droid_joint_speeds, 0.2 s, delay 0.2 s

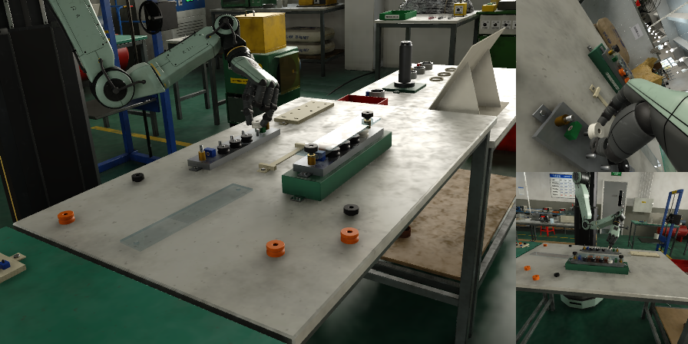R joints -66 9 105 -45 -104 41, 391 339 60, 6 -33 -94, 100 6 4, 13, tips 18 32 148, 21 75 150, 8 54 76, -14 52 67. Torso joints 655. Base. Camera 1269 -639 435, -63 69 -37, 76 65 -6

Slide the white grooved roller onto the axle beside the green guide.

[0.00, -0.02, 0.01, 0.00, 0.01, 0.01, 1.00, 0.000, 0.000, 0.000, 0.000, 0.000, 0.000, 0.000, 0.000, 0.000, 0.000, 0.000, 0.000, 0.000, 0.000, 0.000, 0.00]
